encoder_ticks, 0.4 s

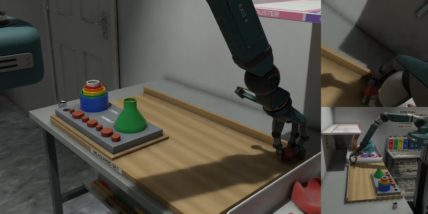R joints 18 78 71 -6 0, 701 -191 50, 0 0 -100, 95 -31 0, 21, tips 15 29 124, 21 63 125, 4 66 125. Torso joints 842. Base. Camera -62 -587 477, 61 71 -37, 76 -65 1
2252,2930,2861,1978,2050,21,15,29,124,21,63,125,4,66,125,842,0,0,2048

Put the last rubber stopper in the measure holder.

2249,2883,2906,1982,2050,6,16,35,123,21,58,124,4,64,124,842,0,0,2048
